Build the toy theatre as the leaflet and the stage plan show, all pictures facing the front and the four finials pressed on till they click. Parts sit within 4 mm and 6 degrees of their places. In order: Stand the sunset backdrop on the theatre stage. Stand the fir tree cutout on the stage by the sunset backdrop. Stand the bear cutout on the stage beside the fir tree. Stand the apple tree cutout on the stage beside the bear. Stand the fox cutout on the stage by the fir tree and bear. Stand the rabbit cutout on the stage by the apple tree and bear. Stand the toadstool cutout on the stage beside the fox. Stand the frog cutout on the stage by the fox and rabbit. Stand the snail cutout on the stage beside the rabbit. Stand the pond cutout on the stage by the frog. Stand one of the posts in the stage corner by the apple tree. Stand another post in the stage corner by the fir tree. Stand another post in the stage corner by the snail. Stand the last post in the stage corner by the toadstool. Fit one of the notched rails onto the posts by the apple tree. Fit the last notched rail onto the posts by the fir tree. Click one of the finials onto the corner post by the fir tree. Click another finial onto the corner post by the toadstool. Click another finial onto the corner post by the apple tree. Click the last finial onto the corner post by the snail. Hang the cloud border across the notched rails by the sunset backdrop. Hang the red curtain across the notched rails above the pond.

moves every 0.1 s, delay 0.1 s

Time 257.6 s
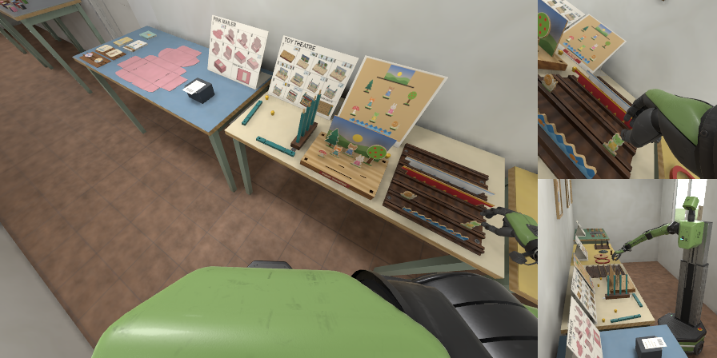C559 R683649293512593534530464589017t515543623i521578626m504573625r491533567e618576226

hold
hold
hold
R500503500
R500509500e500510500
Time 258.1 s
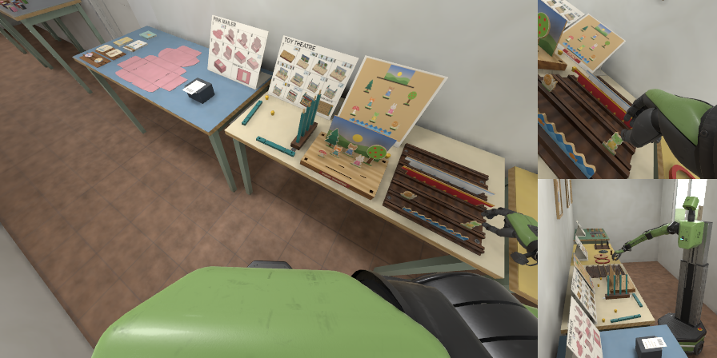C559 R683649293512594533530465589017t515543623i521578626m504573625r491533567e618576226

R500517500e500518500
R500523501e499523500
R500524501e500525500
R500520501e500521500
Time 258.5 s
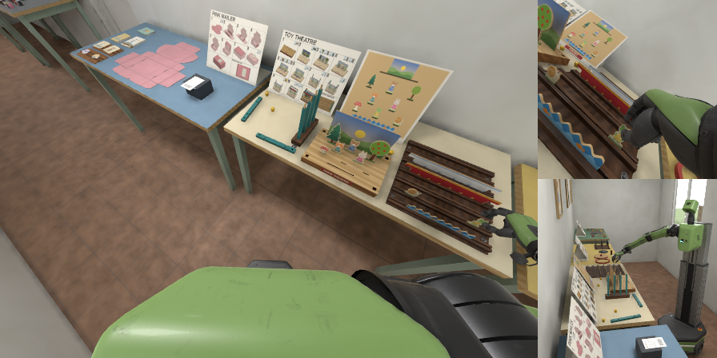C559 R683649293512594533530465589017t515543623i521578626m504573625r491533567e618575226

R500511500
hold
hold
hold
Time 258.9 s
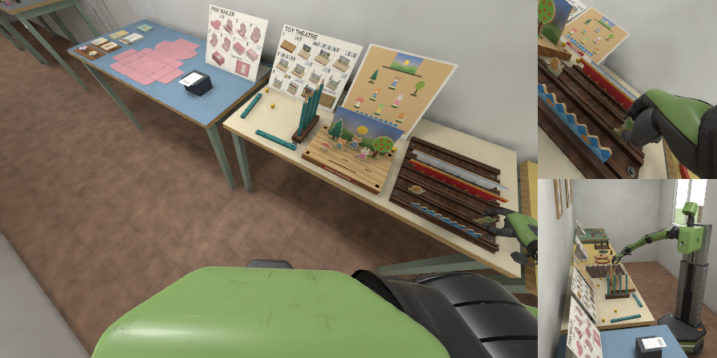C559 R683649293512594533530465589017t515543623i521578626m504573625r491533567e618576226

hold
Rm500499500
Rt504518491i500492500m499494501
hold
Ri500492500m499494501
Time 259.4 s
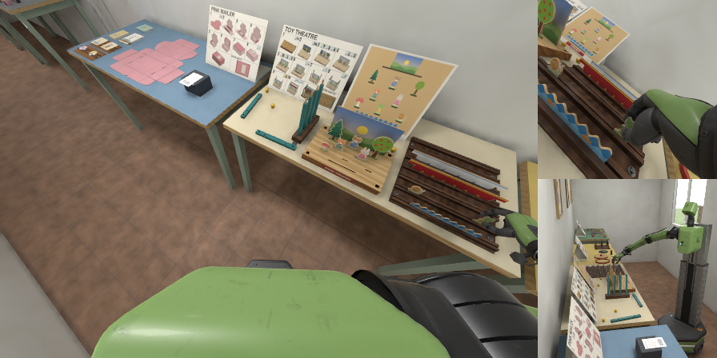C559 R683649293512594533530465589006t517552619i521574626m504570626r491533567e618576226

Rt502506496i500492500m500493501
Rt502508495m500493501
Rt503511494i501491500m501493501
Rt503514491i501490499m501491499
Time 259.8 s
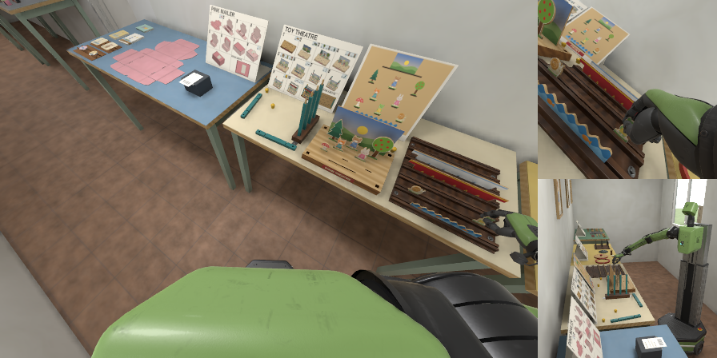C559 R683649293512594533530465589000t519558616i521571627m503565628r491533567e618576226

Rt503516489
Rt501517488
Rt500518488
hold
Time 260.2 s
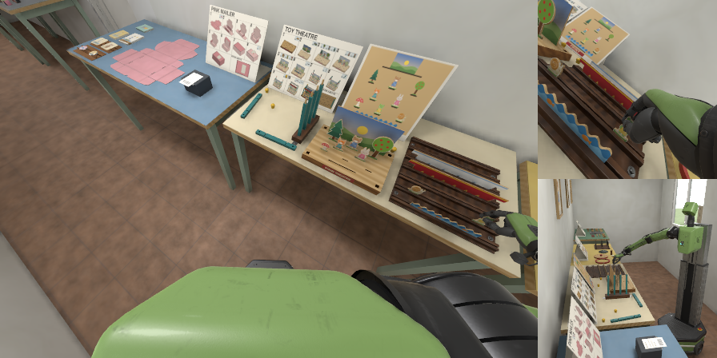C559 R683649293512593534530465589000t521559616i523571628m504565629r491533567e618576226

hold
R500500500
R500495500e500496500
R500487501e500488500
R500480501e500481500
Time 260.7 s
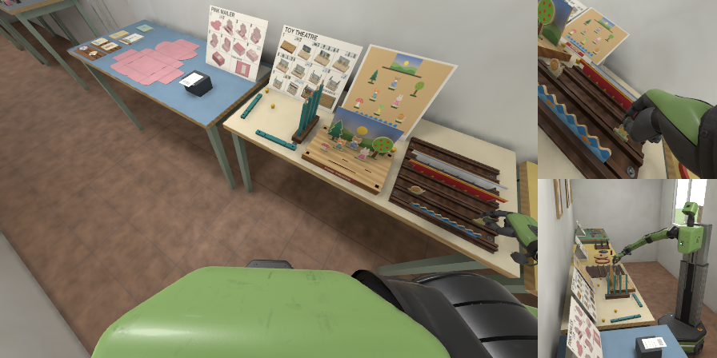C559 R683649293511594533530465589000t520559616i523572628m504565629r491533567e618576226

R499478500e500480500
R499483499e499484500
hold
R500499500
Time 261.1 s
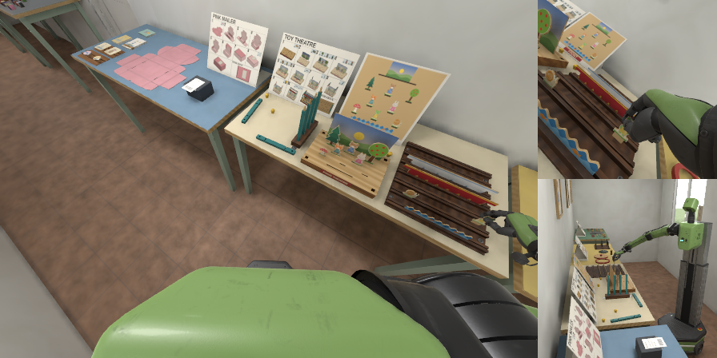C559 R683649293512594533530465589000t520560616i523572628m504565630r491533567e619576226

hold
hold
hold
R492502510501499499500
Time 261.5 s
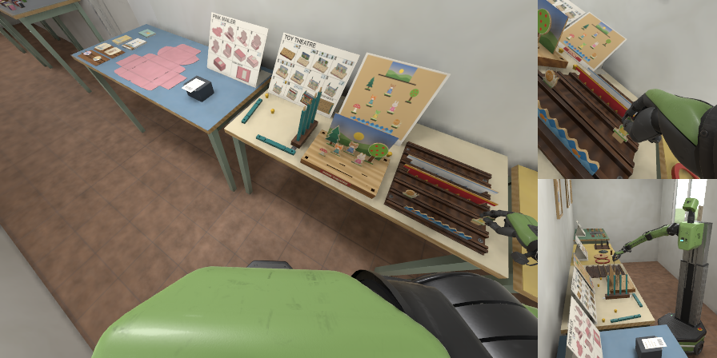C559 R683649293511594533530465589000t520560616i523572628m504565630r491533567e618576226

R484504521502498499500
R475506533503498498500
R470506539504498497500
R465505542504497497500
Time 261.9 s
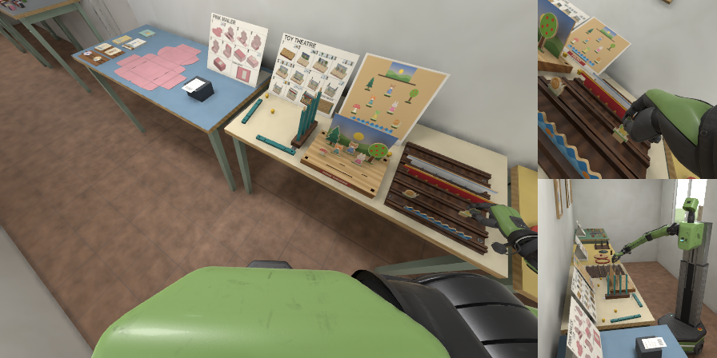C559 R676651303513592537527461588000t520560616i523572628m504565630r491533567e618578226

R463503541504497498500
R462501539504498498500
R461501537503499498500
R459500535503500498500
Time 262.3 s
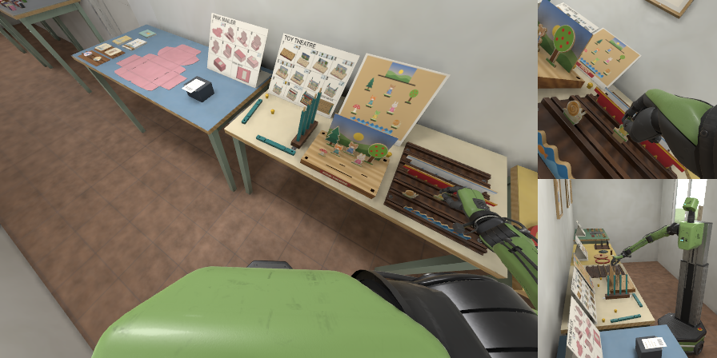C559 R661652320515590542523456587000t520560616i523572628m504565630r491533567e615583227

R457499533503500498500
R455498531502500498500
R454497529501500497500
R453494527501500498500
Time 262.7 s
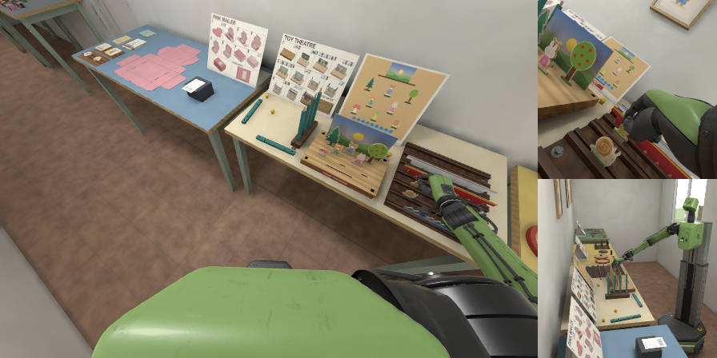C559 R643652334518588545521452585000t520560616i523572628m504565630r491533567e611591228

R452492524501500499500
R451491521500501499500
R449491519
R448490515499501501500
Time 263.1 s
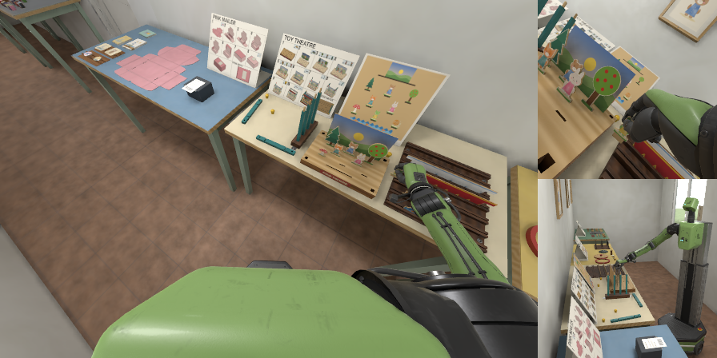C559 R623649344521587545521451585000t520560616i523572628m504565630r491533567e605601230

R447489513498501502500
R447488512497501502500
R448488512497501503500
R451486516497502504500
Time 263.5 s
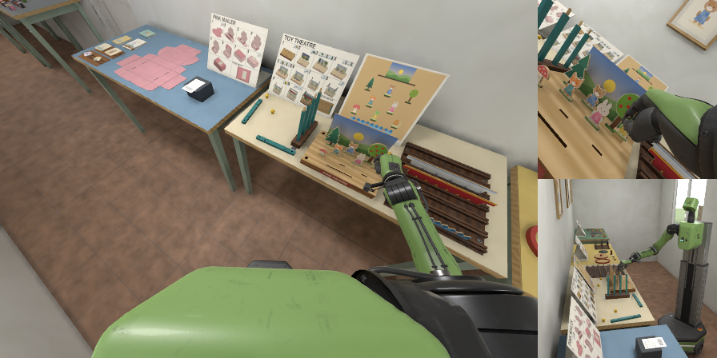C559 R602644349520589542524454586000t520560616i523572628m504565630r491533567e594612234

R454485520496502505500
R460485520496501505500
R467488517496500505500
R476491512497500504500
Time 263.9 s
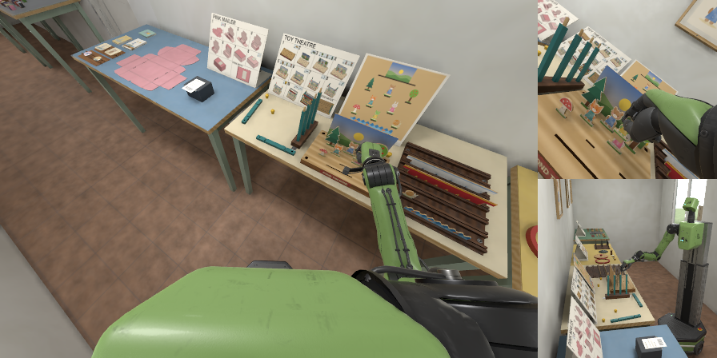C559 R584638357515592537529460587000t520560616i523572628m504565630r491533567e578622245

R484494507498500502500
R490496504498499501500
R494497503
R496499502
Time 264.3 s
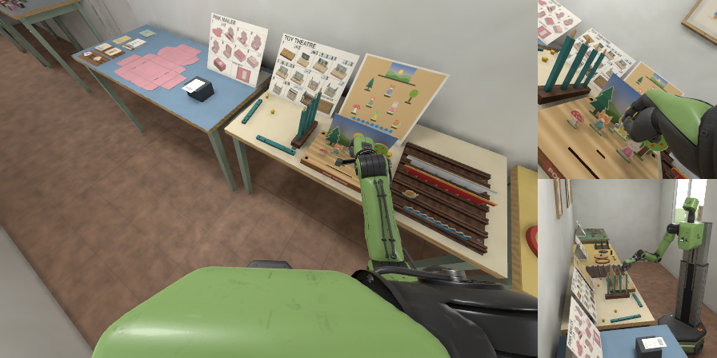C559 R578636360512593534530464589000t520560616i523572628m504565630r491533567e571624252

R498500500500500501500
R499500500
hold
hold
R500502500e500504501
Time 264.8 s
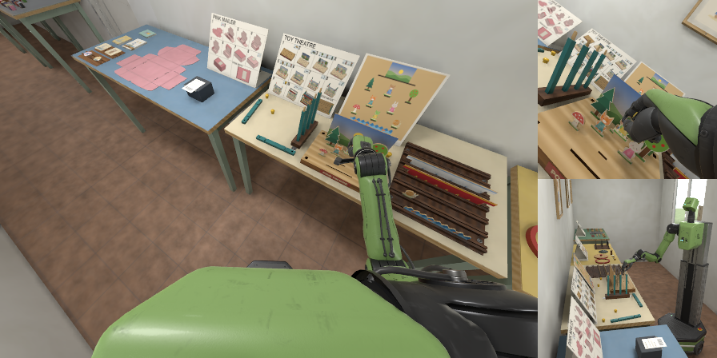C559 R577636360511593534530464589000t520560616i523572628m504565630r491533567e570624253

R500508500e500510501
R500517500e500517501
R500524500e499521499
R500527500e499522499
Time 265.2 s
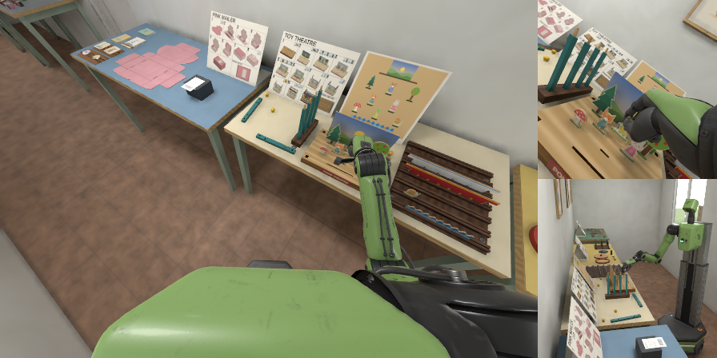C559 R577636360511593534530464589000t520560616i523572628m504565630r491533567e570624253

R499524500e499522500
R499518500e500522501
R500510500e501517502
R500503500
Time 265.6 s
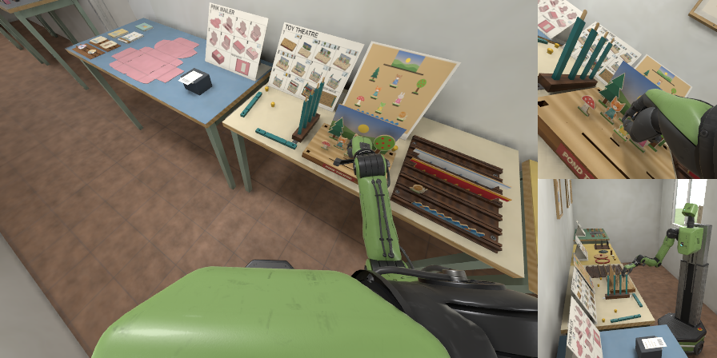C559 R577636360511594534530465589000t520560616i523572628m504565630r491533567e570624253

hold
hold
hold
hold
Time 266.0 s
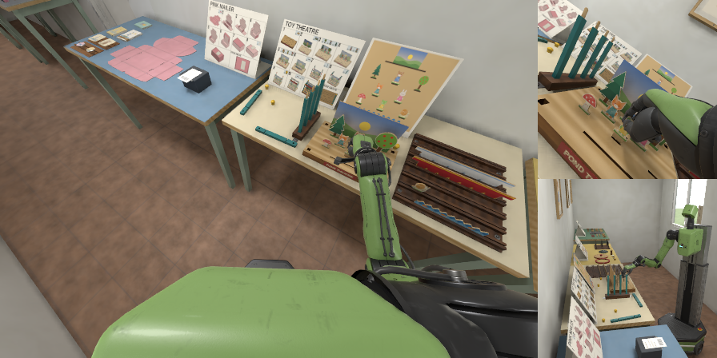C559 R577635360511593534530464588000t520560616i523572628m504565630r491533567e570624253

hold
R501500499
hold
hold
hold
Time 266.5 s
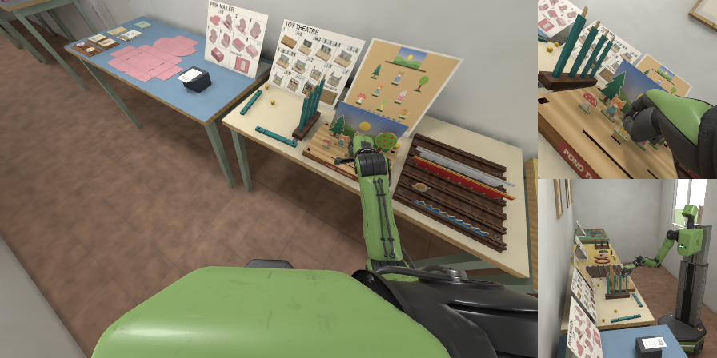C559 R577635360511593534530464588000t520560616i523572628m504565630r491533567e570624253

hold
R500501500
R500503500
R500505500e500505500
R500504500e500506501
hold
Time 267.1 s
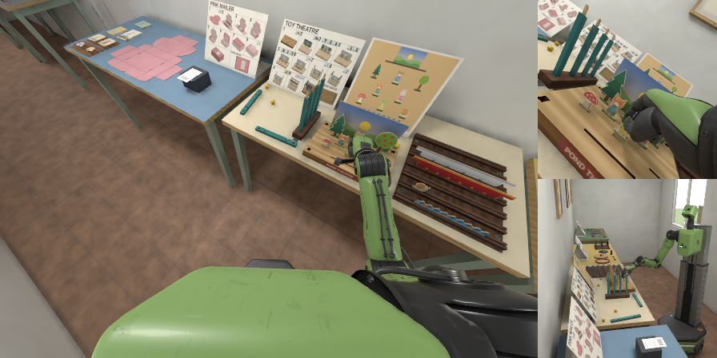C559 R577636360511593534530464589000t520560616i523572628m504565630r491533567e570624253

R500499500500500500500
hold
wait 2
R500502500
R500505500e500506500
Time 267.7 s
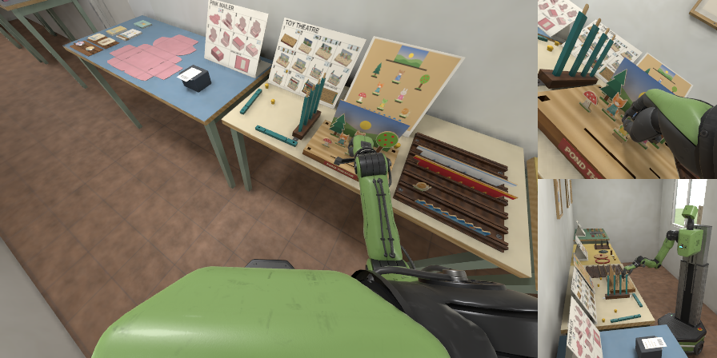C559 R577635360511593534530464588000t520560616i523572628m504565630r491533567e570624253

R499508500e500509501
hold
R500501500
hold
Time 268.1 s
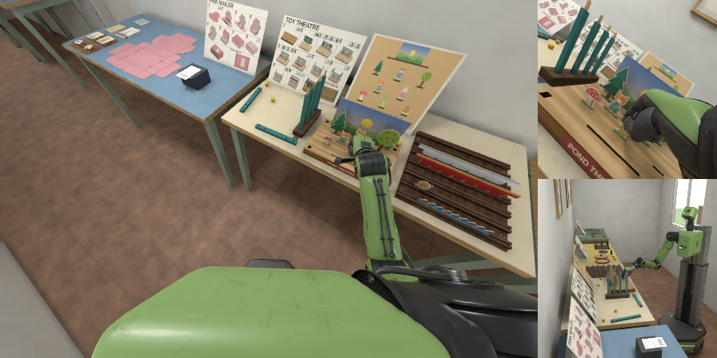C559 R577635360511593534530464589000t520560616i523572628m504566630r491533567e570624253

hold
Rt499499500i500497500m500500499
Rt494473510i500505500m500508500
Rt492468511i500507500m500509500
Rt492468509i500509500m500509501
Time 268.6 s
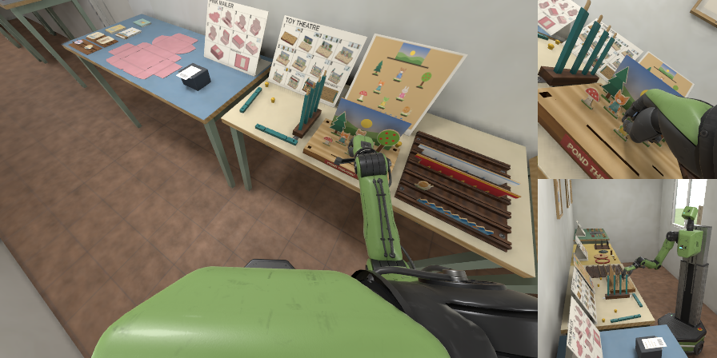C559 R577635360511593534530464588000t519555618i523573628m504567629r491533567e570624253

Rt497490502i499503499m500502498
Rt502508498i499501499m500501498
Rt503514497i499500499m500501498
Rt503512497i499499499m500500498
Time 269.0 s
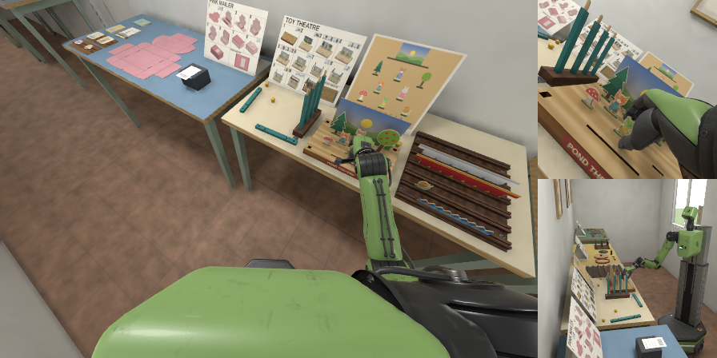C559 R577635360511593534530464588031t513531626i522579627m504574628r491533567e570624253

Rm500499498
Rt501503499i499498499
hold
Rt500501500
hold
R500496500e500496501
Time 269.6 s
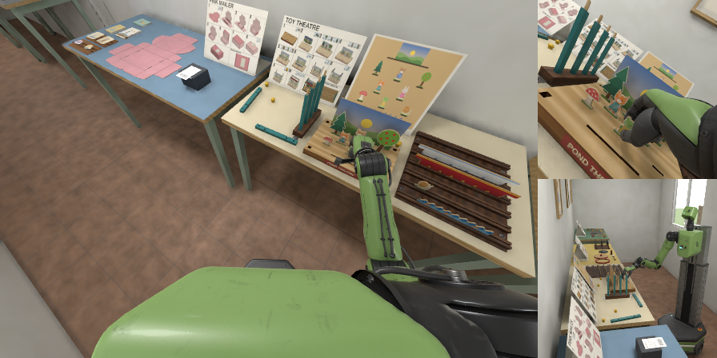C559 R577635360511593534530464588018t516543623i521577626m504574626r491533567e570624253

R500488500e500488501
R500479500e500481501
R500473500e500477502
R500472500e500476502
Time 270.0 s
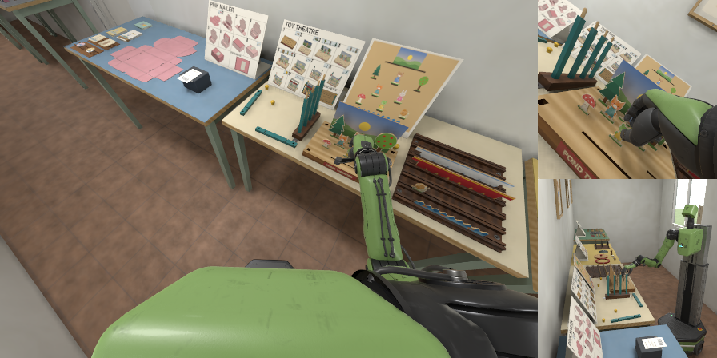C559 R577635360511593534530464588018t516543623i521577626m504574626r491533567e570625253

R500474500e500476501
R500476500e500477500
R500477500e500477500
R500480500e500478499
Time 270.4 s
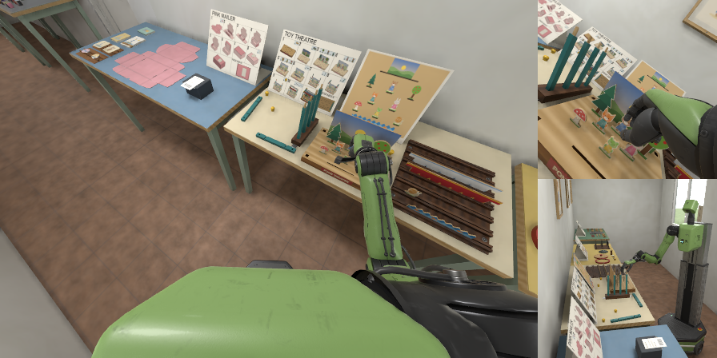C559 R577634360512593534530464588018t516543623i521577626m504574626r491533567e571625254

R500487500e499482498
hold
hold
hold
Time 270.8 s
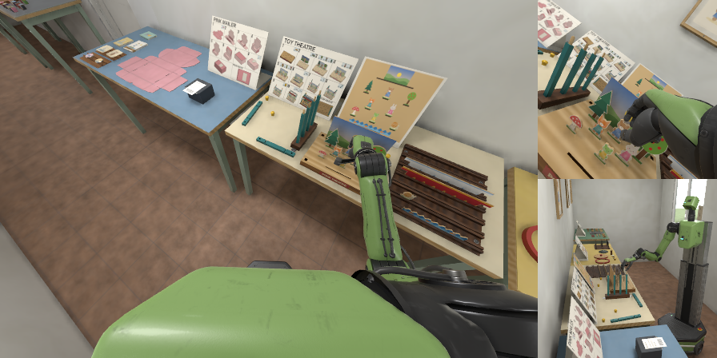C559 R577636360511593534530464589018t516543623i521577626m504574626r491533567e571624253

hold
hold
R510503495501501499500
R522508490501502498500
R535514484502503498500
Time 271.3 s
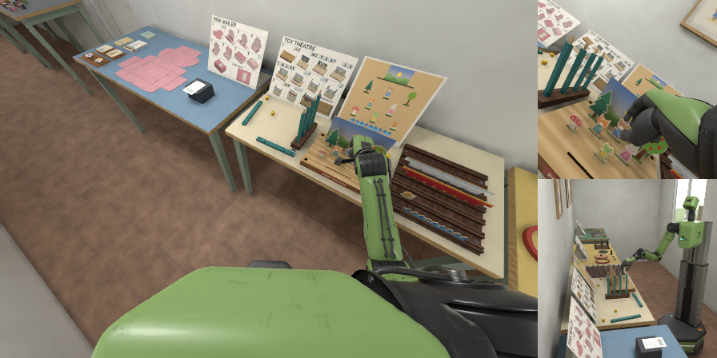C559 R579636359512593534530464588018t516543623i521577626m504574626r491533567e572624252

R543516481503504497500
R546516478502503497500
R546515476502502497500
R546514474501500497500
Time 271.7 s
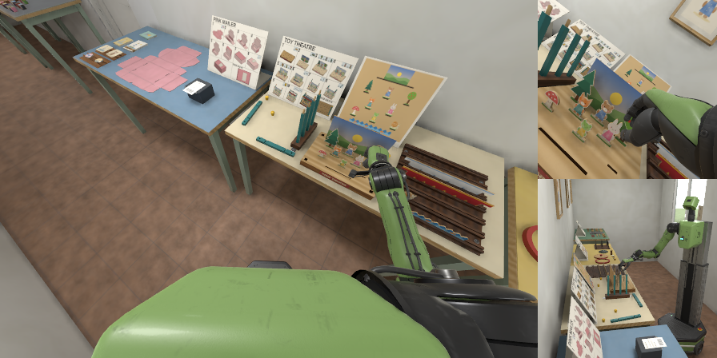C559 R595642352517592536533460586018t516543623i521577626m504574626r491533567e585618241

R546513474500499497500
R545511473499499498500
R546510473498499498500
R544509472497498499500
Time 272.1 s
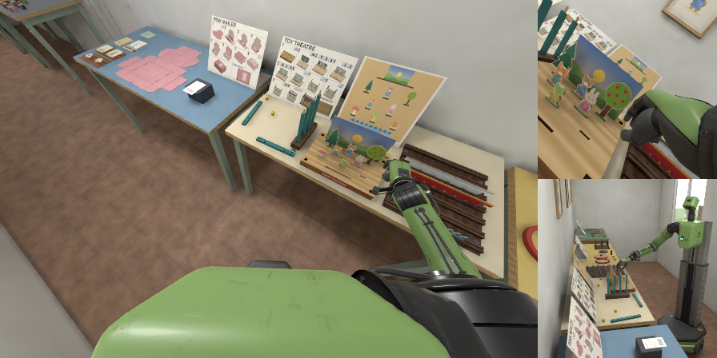C559 R614648341520591537531459586018t516543623i521577626m504574626r491533567e601604229

R541508472496498499500
R535506475495498499500
R528504479495499500500
R520502485496499500500
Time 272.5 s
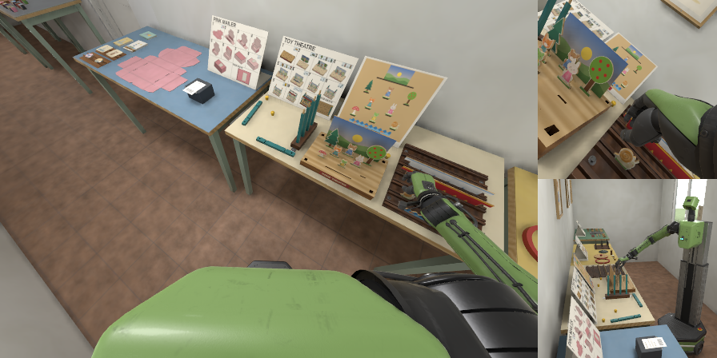C559 R631651330520592532528463589018t516543623i521577626m504574626r491533567e612588225

R513501490
R507501494498500500500
R505500496
R503500498
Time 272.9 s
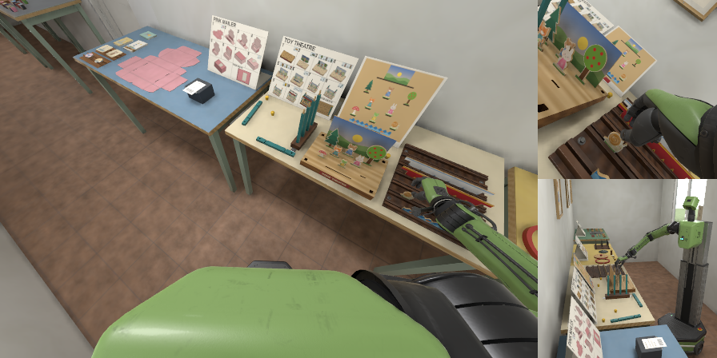C559 R637652325520594529527467590018t516543623i521577626m504574626r491533567e616581224

R502500499
R500500499
hold
hold
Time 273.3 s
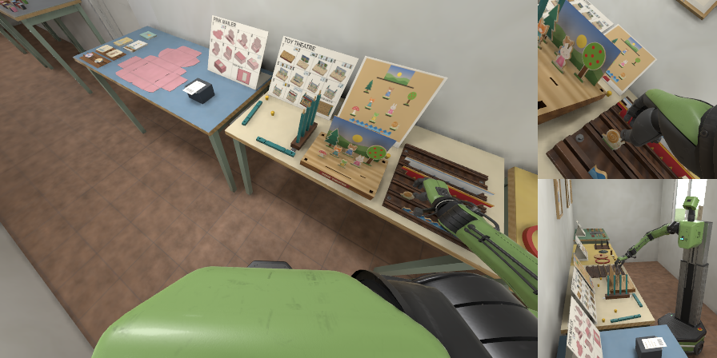C559 R638652324520594528527467590018t516543623i521577626m504574626r491533567e616580224

hold
R500502500
R500509500e500509500
R500518500e500518500
R500523500e500523500
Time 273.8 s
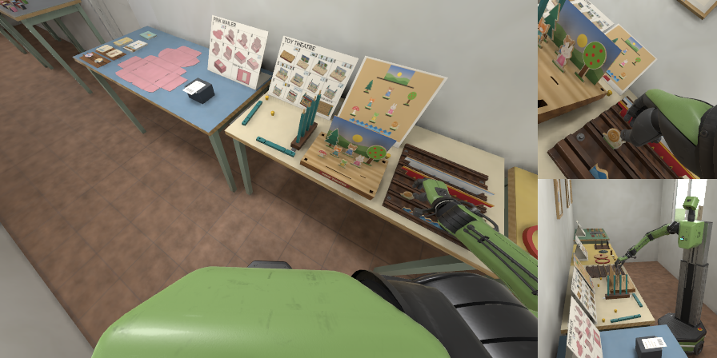C559 R638652324520594528527467590018t516543623i521577626m504574626r491533567e616581224

R500522501e500523500
R500517501e501517501
R499509500e502509501
Re501502500
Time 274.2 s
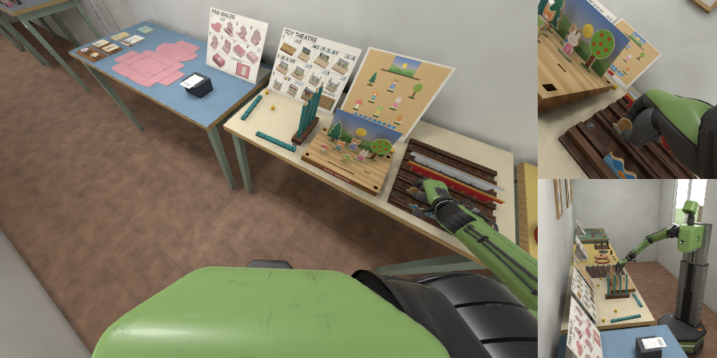C559 R638652324520594528527467590018t516543623i521577626m504574626r491533567e616581224

hold
hold
hold
Rt502508497i500496500m500496500
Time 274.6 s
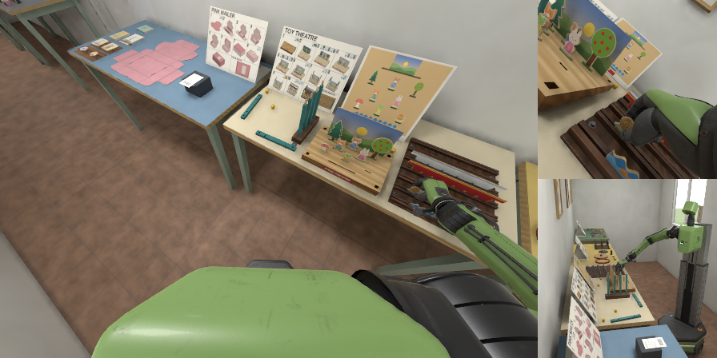C559 R638652324520594528527467590018t516543623i521577626m504574626r491533567e616580224

Rt504518491i501493501m500494502
R500500500t504517491i501493501m500494502
Ri500492500m500492500
Rt501507495i499490499m500490498
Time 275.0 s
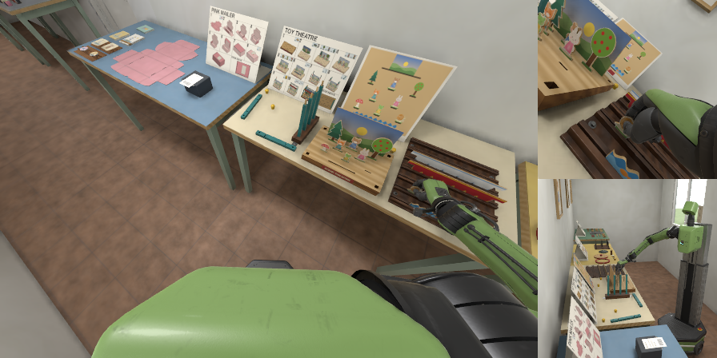C559 R638652324520594528527467590000t519558616i522572627m504568628r491533567e616580224

Rt501509494i499489499m500490498
Rt502512491m500490497
Rt502516488i500491498m501489496
Rt502518486
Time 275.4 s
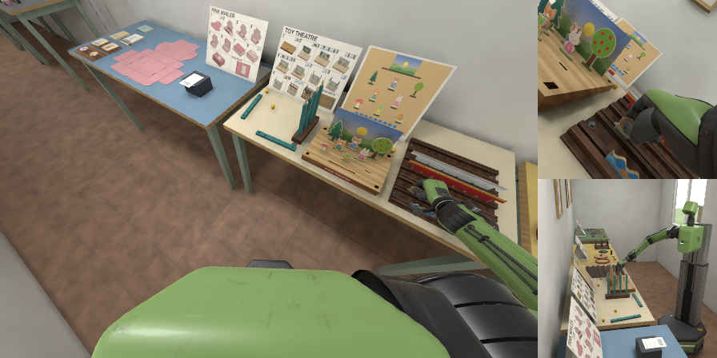C559 R638652324520594528527467590000t520557616i521570627m503564628r491533567e616580224

Rt502519487
hold
hold
R499498500
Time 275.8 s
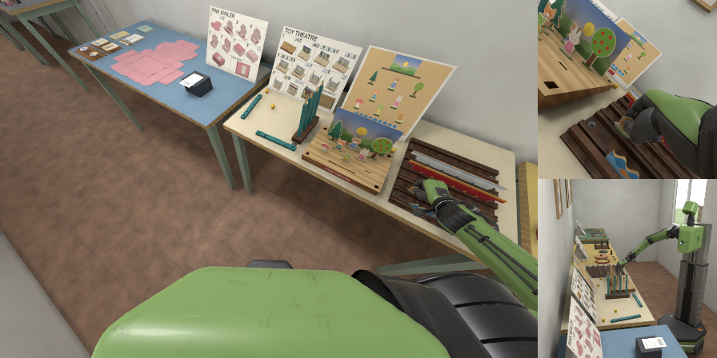C559 R638652324520594528527467590000t520559615i522571627m504565628r491533567e616580224

R499492500e501492500
R500484500e500484500
R500476500e501475501
R499471500e504468502
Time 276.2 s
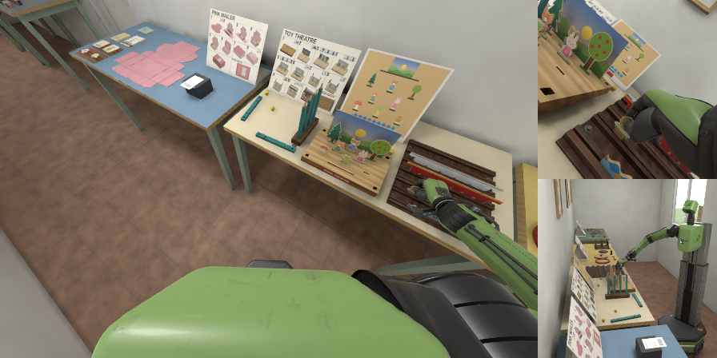C559 R638652324520594528527467591000t520559616i522571627m504565628r491533567e616581224

R499471500e504468502
R500475499e502473501
R500477499e501475500
R500477499e500477500
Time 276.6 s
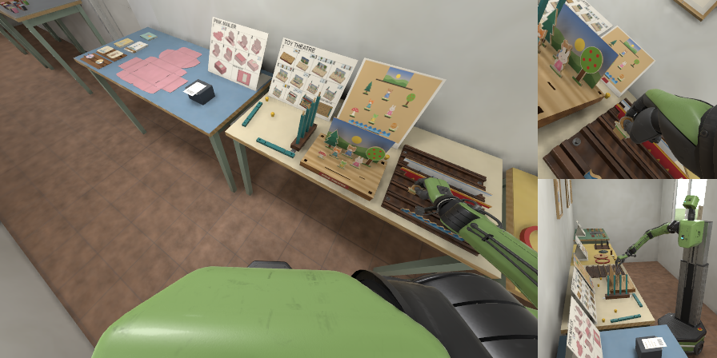C559 R638651324519594528527468591000t520559615i522572627m504565628r491533567e617579225

R499479499e498481499
R499486499e496489498
hold
hold
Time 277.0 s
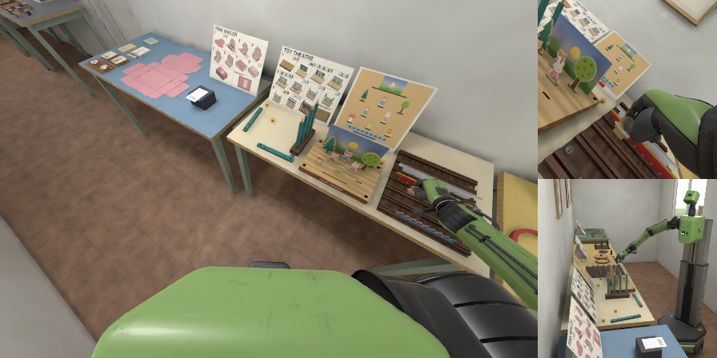C559 R638652324520594528527467591000t520559615i522572627m504565628r491533567e617580224

hold
hold
hold
R500498500
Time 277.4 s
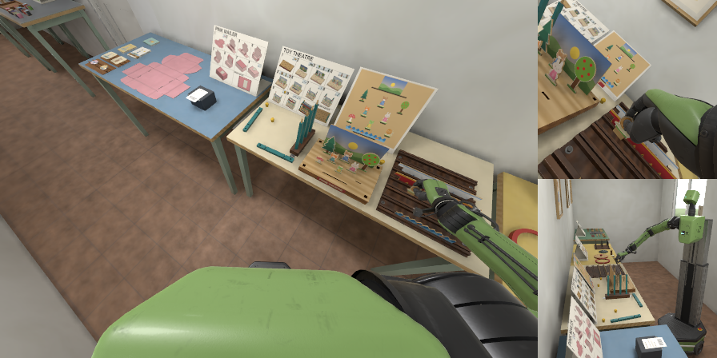C559 R638652324520594528527467591000t520559615i522572627m504565628r491533567e616580224

R500493500e500493500
R500486500e500486500
R499481500e500482500
R499483500e500483500
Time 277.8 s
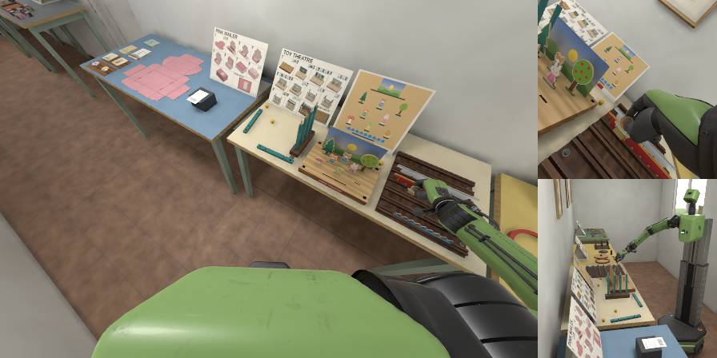C559 R638652324520594528527467590000t520559615i522572627m504565628r491533567e616581224

R499490500e500490500
Re500496500
hold
hold
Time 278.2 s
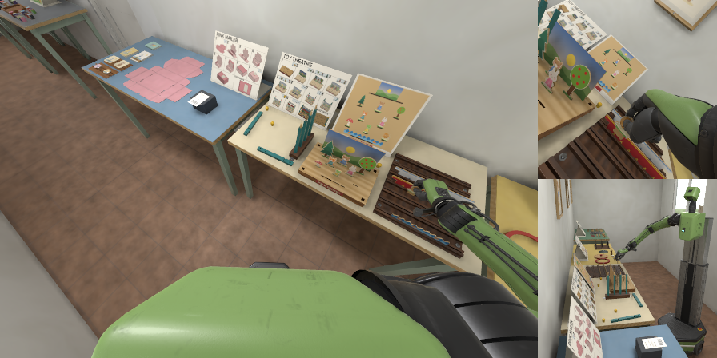C559 R638652324520594528527467590000t520559615i522572627m504565628r491533567e616580224

R500499500
hold
R493503503501500500500
R485509507503499500500
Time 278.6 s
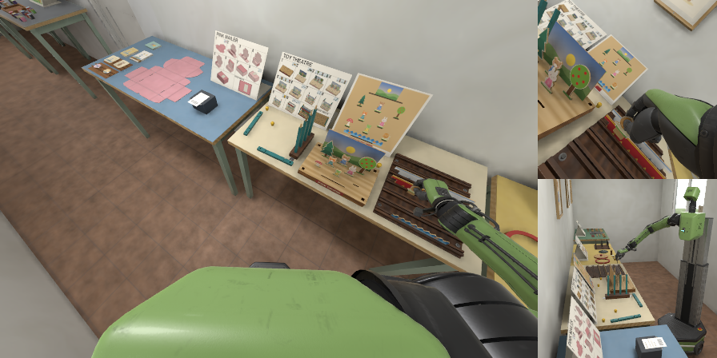C559 R638652324520594528527467590000t520559615i522572627m504565628r491533567e617580224

R473516513504499500500
R464520519504500500500
R458523523503500500500
R457523526
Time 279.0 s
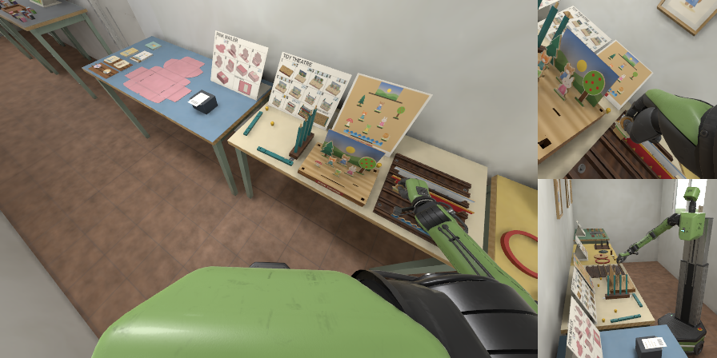C559 R626659330519592533527462589000t520559615i522572627m504565628r491533567e608595224

R458522525500499499500
R458521524498498499500
R462518520498497499500
R468514517498497500500
